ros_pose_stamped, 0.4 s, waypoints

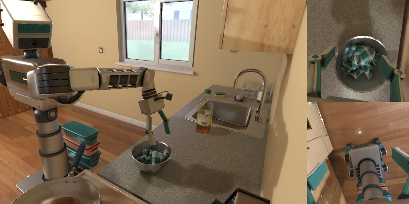R 419 18 1143, 0 0 -100, 0 -100 0, 144. L -56 760 1070, 3 34 -94, 100 -8 0, 104. Camera 565 1110 1499, -79 -50 -35, -54 84 1
right_pose: {position: {x: 0.4186, y: 0.0176, z: 1.1430}, orientation: {x: -1.000, y: 0.001, z: 0.001, w: 0.000}}
right_gripper: {position: 0.1439}
left_pose: {position: {x: -0.0564, y: 0.7602, z: 1.0705}, orientation: {x: -0.725, y: -0.667, z: -0.127, w: 0.115}}
left_gripper: {position: 0.1040}

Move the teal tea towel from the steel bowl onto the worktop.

right_pose: {position: {x: 0.4184, y: 0.0176, z: 1.1430}, orientation: {x: -1.000, y: 0.001, z: 0.001, w: 0.000}}
right_gripper: {position: 0.1440}
left_pose: {position: {x: -0.0618, y: 0.7720, z: 1.0214}, orientation: {x: -0.725, y: -0.667, z: -0.127, w: 0.117}}
left_gripper: {position: 0.0485}
